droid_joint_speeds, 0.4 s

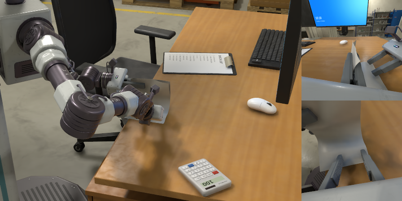R joints -41 78 19 126 -29 0 -117, 412 -303 11, 54 55 -64, 71 -70 0, 50. L joints 31 5 -91 112 50 -33 -8, 435 -218 95, 72 -69 0, -66 -69 -28, 2. Torso joints 570. Camera -318 -1574 913, 43 76 -50, 87 -49 0

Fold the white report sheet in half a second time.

[0.04, 0.05, -0.04, -0.07, 0.02, 0.06, 0.01, 0.51, 0.06, -0.15, -0.14, -0.13, 0.15, -0.04, -0.72, 1.00, -0.002]
